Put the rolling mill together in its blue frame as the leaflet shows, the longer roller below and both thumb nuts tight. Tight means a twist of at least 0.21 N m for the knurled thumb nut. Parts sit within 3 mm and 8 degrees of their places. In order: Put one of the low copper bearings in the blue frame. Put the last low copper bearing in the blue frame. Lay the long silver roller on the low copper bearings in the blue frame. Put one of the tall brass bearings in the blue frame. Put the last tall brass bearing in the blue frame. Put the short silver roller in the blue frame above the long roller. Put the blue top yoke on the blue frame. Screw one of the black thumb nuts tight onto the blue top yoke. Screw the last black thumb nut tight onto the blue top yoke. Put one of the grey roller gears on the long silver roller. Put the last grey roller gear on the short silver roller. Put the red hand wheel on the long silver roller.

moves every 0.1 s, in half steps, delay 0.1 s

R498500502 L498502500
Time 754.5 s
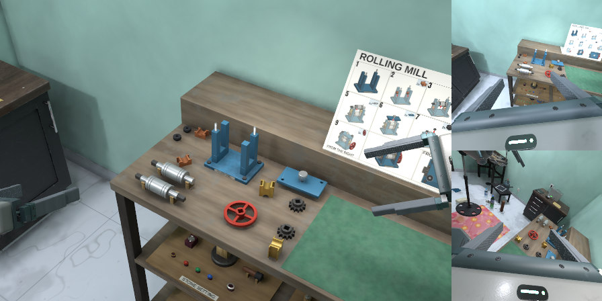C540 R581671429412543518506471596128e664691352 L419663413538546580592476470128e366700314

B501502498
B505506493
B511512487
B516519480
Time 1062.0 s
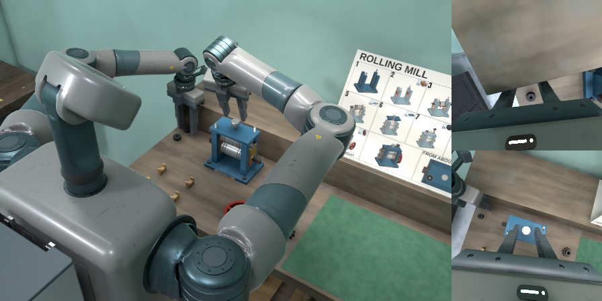C540 R515703533517593534590500457043e558652446 L475751577500600500575500434052e404664530

L500460496
L500448498
L500452498500498500500
L500468500
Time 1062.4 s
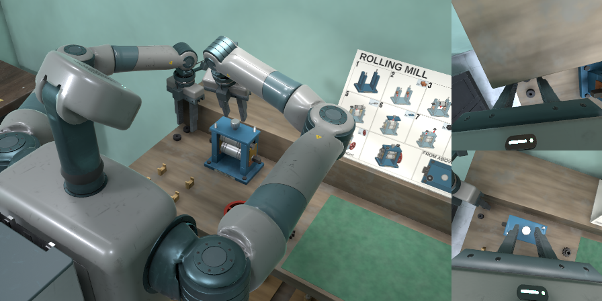C540 R515703533517593534590500457043e558652446 L475746577500600500575500434052e403662530

hold
hold
hold
hold
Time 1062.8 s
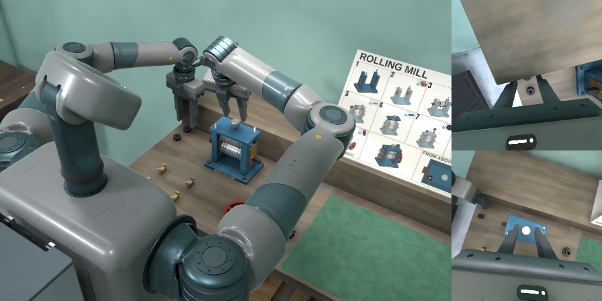C540 R515704533517593534590500457043e558652446 L475742578500600500576500435052e403660530

L498518496
L498538496
L496548496
L498542496
L500524498
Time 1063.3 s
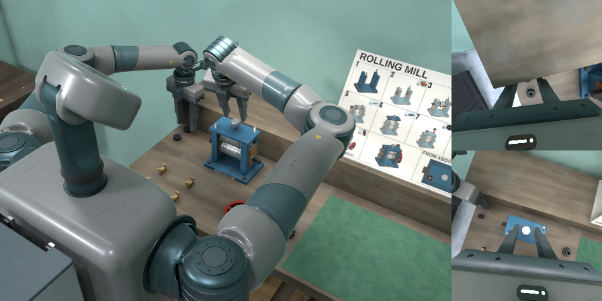C540 R515703533517593534590500457043e558652446 L475747577500600500576500435052e404662530

L500512496
hold
hold
hold
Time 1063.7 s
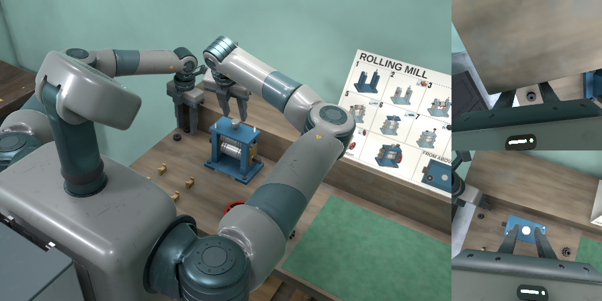C540 R515703533517593534590500457043e558652446 L475751578500600500576500435052e404664530

L500478496
L500460496
L500448496
L500452496500502500500
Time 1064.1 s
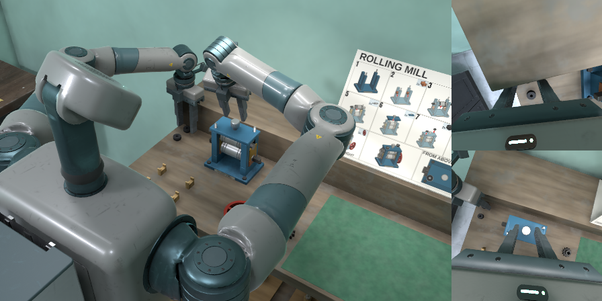C540 R515704533517593534590500457043e558652446 L475747578500600500576500435052e404663530

L500468496
L500482496
hold
hold
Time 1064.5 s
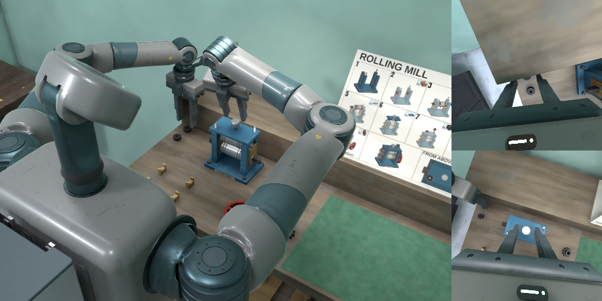C540 R515703533517593534590500457043e558652446 L475742577500600500575500434052e403660530

hold
L500520496
L500540496
L500550496
L500544498502500500500
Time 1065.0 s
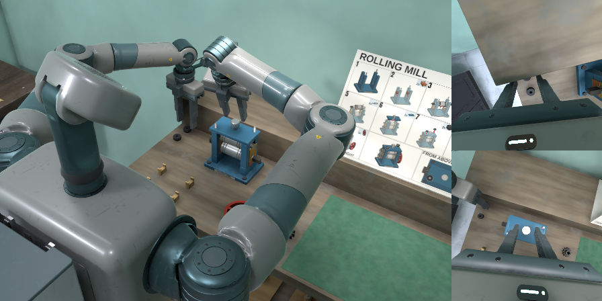C540 R515703533517593534590500457043e558652446 L475745577500600500576500434052e403661530

L500526496
hold
L500502496
hold
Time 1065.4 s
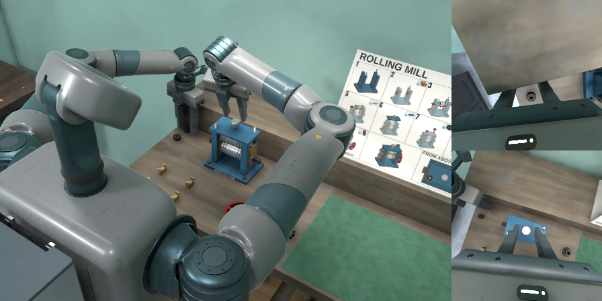C540 R515703533517593534590500457043e558652446 L475751577500600500576500434052e404664530

hold
hold
L500478496
L500460496
L500448498
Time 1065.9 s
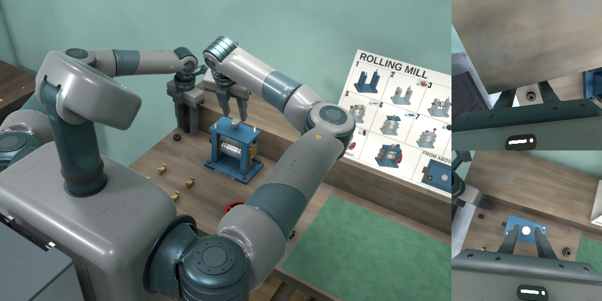C540 R515704533517593534590500457043e558652446 L475750577500600500576500434052e404664530

L500454496
L498468496
hold
hold
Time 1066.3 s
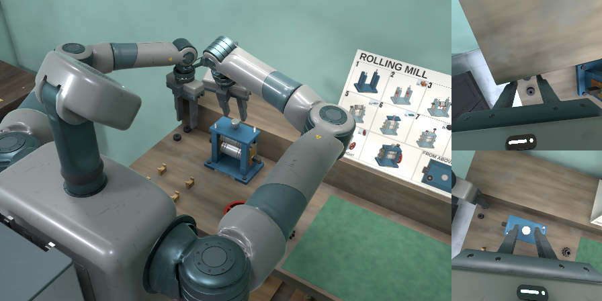C540 R515703533517593534590500457043e558652446 L475742577500600501575500434052e403661530

hold
hold
L500520498
L498540498500498500500
L498550498
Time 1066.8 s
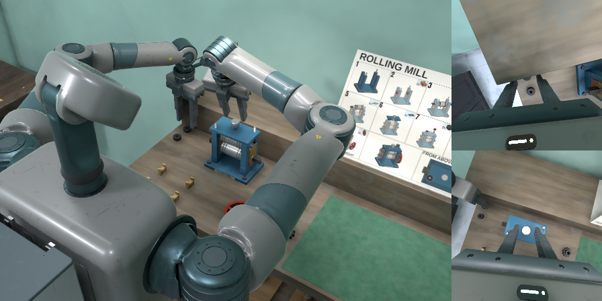C540 R515703533517593534590500457043e558652446 L475743578500600500576500434052e403660530

L498544498
L500526496
hold
L500502496
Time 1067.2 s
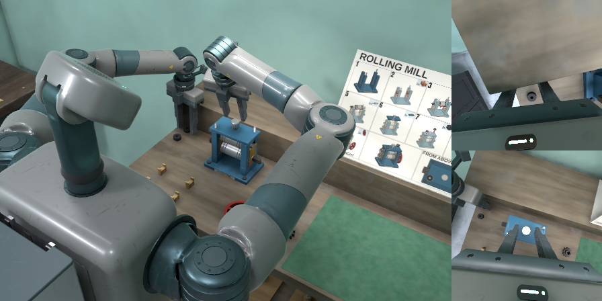C540 R515704533517593534590500457043e558652446 L474750578500600500576500435052e404665530

hold
hold
L500478496
L500460496
L500446496
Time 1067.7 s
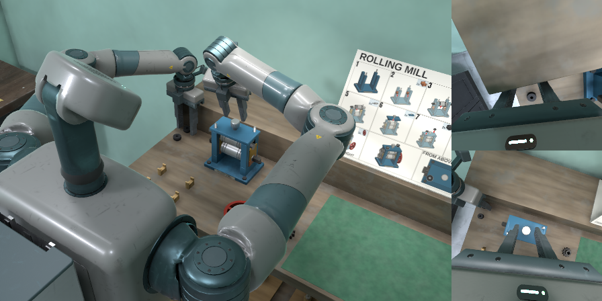C540 R515704533517593534590500457043e558652446 L474750578500600500576500435052e404665530

L500452494
L500466494498502500500
hold
hold
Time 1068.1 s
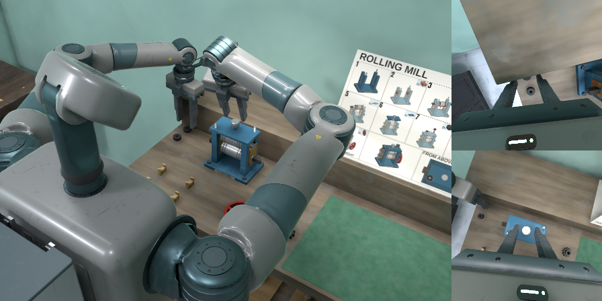C540 R515703533517593534590500457043e558652446 L475742577500600500576500435052e403661530

L498498496500500500500
hold
hold
hold
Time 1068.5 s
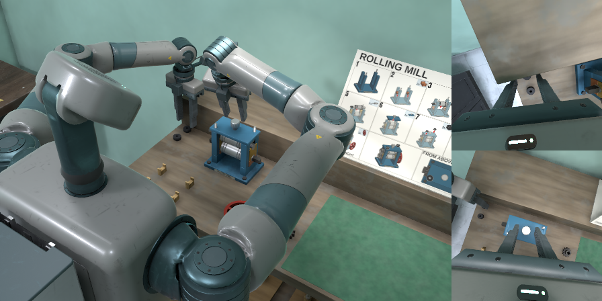C540 R515704533517593534590500457043e558652446 L475742577500600500576500435052e403661530

L500520498
L500542498
L500552496
L500544496
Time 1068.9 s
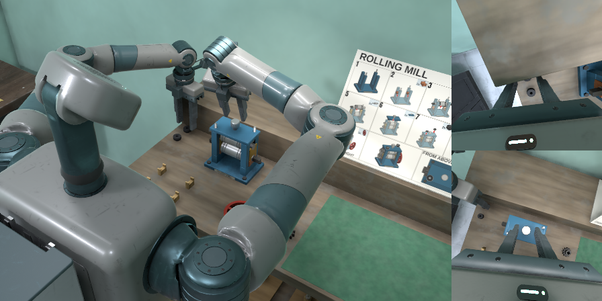C540 R515703533517593534590500457043e558652446 L474745577500600500576500435052e403662530

L500528496
L500512496
hold
hold
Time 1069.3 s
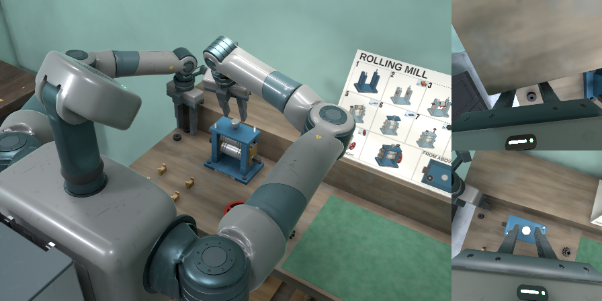C540 R515703533517593534590500457043e558652446 L475751577500600500576500435052e404665530

L500478496e518488499
L500460494e516480501
L500446494
L500452492
L500466494
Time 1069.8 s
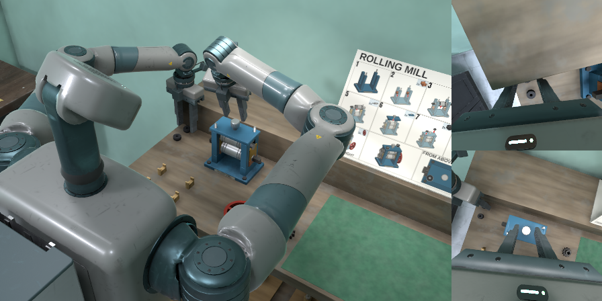C540 R515704533517593534590500457043e558653446 L475747577500600500576500435052e403662530

hold
hold
hold
hold
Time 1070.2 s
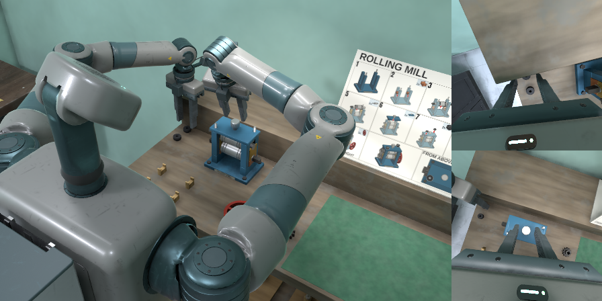C540 R515703533517593534590500457043e558653446 L475742577500600500576500435052e403660530

L500518498
L500538500
L498550500502500502500
L498544500
L500528498
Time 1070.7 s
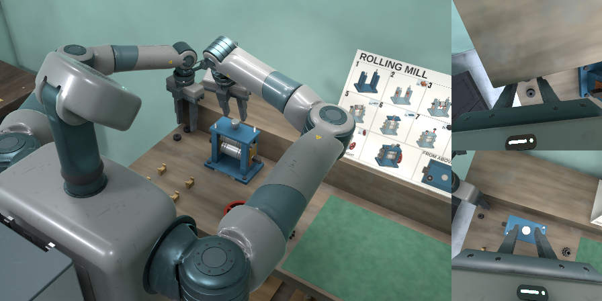C540 R515703533517593534590500457043e558653446 L475747577500600500576500435052e404662530

hold
hold
hold
hold
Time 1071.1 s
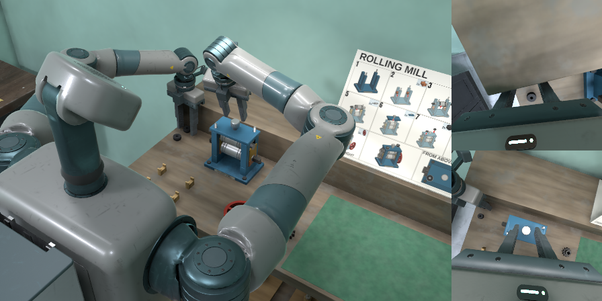C540 R515703533517593534590500457043e558653446 L475751578499600500576501435052e404664530

L500478496
L500458496
L500446496
L498452494
L498466496
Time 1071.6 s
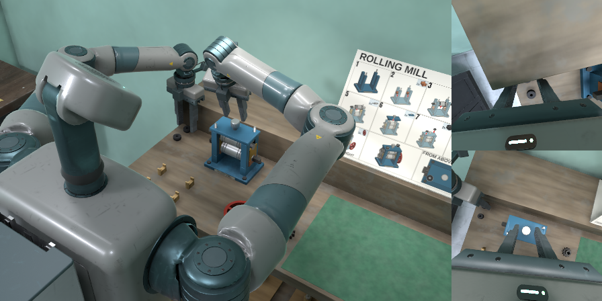C540 R515703533517593534590500457043e558653446 L475746578499600500576501435052e404662530

L498484496498500500500
hold
hold
L500498496
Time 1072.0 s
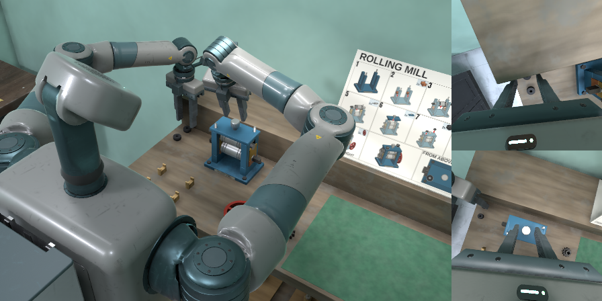C540 R515703533517593534590500457043e558653446 L474742577500600500576500435052e403660530

hold
L500508496
L500530496
L500546496
L500550496
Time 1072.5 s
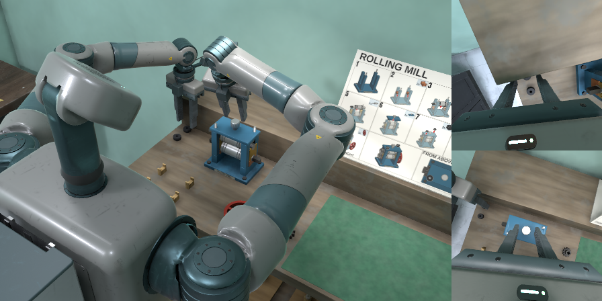C540 R515703533517593534590500457043e558653446 L475744577500600500576500435052e403661530

L500536496
L500520496
hold
hold
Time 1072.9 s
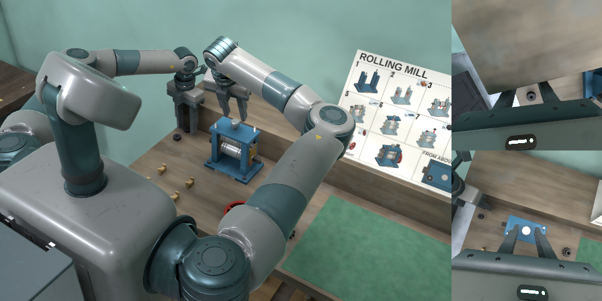C540 R515704533517593534590500457043e558653446 L475751577499600499576500434052e404664530

hold
L500478498
L500458496
L500446496
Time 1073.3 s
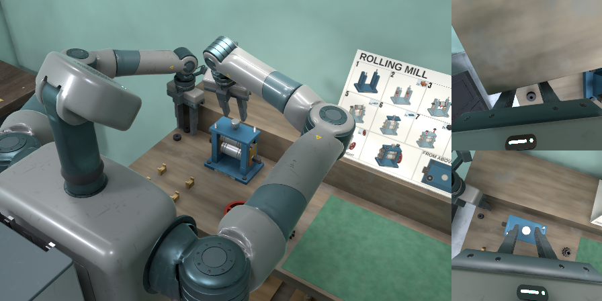C540 R515704533517593534590500457043e558653446 L475750577500600500576500435052e404664530

L500452494
L500466496502500500500
hold
hold
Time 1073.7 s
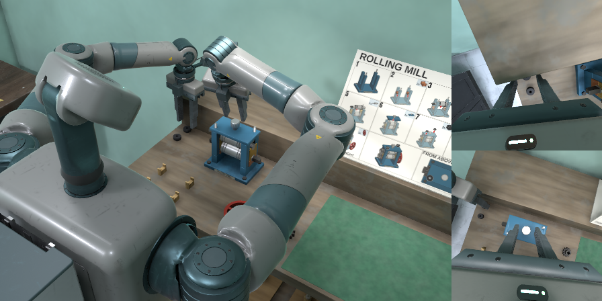C540 R515703533517593534590500457043e558653446 L475742577500600500576500435052e403660530

hold
hold
L498522496
L498542496
L498552496
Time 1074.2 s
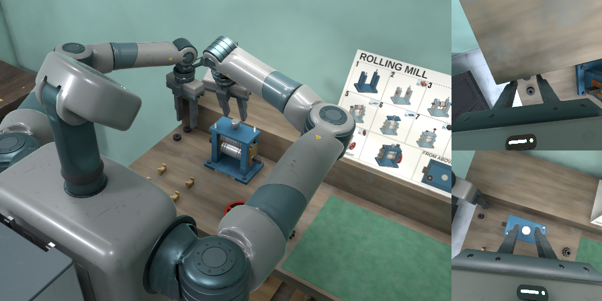C540 R515703533517593534590500457043e558653446 L475744577500600500576500435052e403660530

L498544496
L500526496
hold
L500504496
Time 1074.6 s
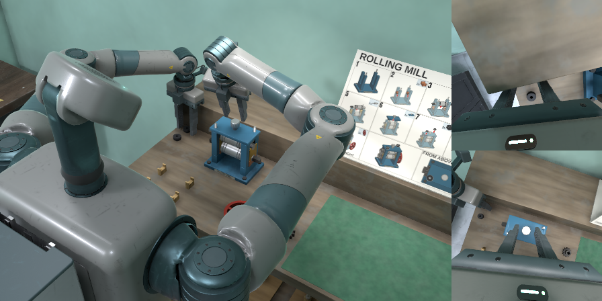C540 R515704533517593534590500457043e558653446 L475751577500600500576500435052e404664530

hold
hold
hold
L500476496
L500458496
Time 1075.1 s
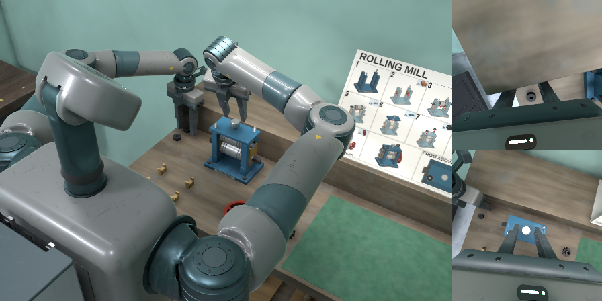C540 R515703533517593534590500457043e558653446 L475751577500600500576500435052e404665530

L502446498
L502452496498500500500
L500466498
hold
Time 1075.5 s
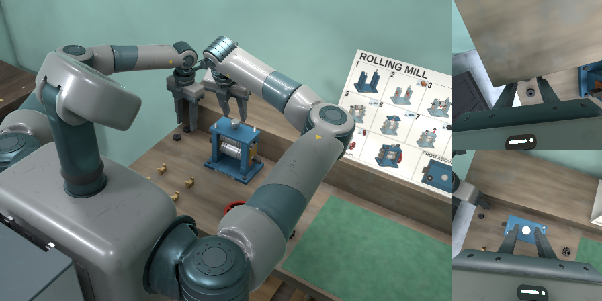C540 R515703533517593534590500457043e558653446 L475744577500600500576500435052e403661530

hold
hold
L500498496
hold
L500510496
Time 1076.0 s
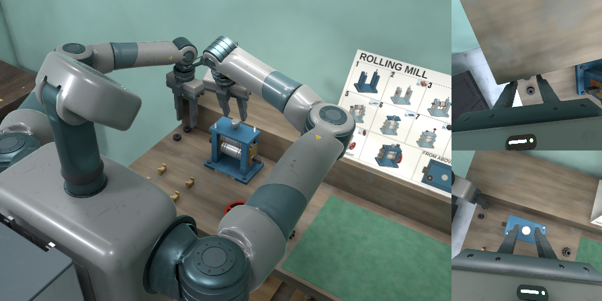C540 R515703533517593534590500457043e558653446 L475742577500600499576500435052e403661530

L500530496
L500546496502500500500
L500548496
L500536498
